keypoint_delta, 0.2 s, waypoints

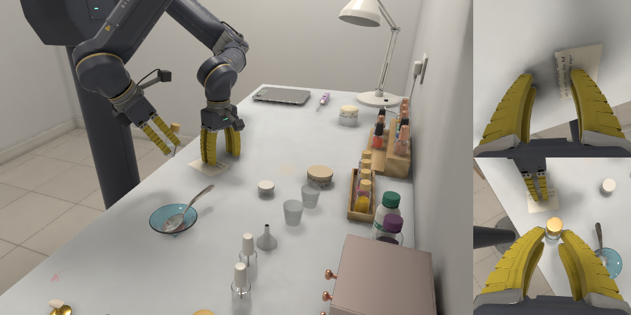R -175 357 761, 41 86 32, 51 7 -86, 25. L -57 473 898, 0 100 0, -76 0 -65, 66. Camera 481, -1 47 88, 100 3 0

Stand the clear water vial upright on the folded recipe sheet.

R503517528532474514526470537 L500502500503499503497499497
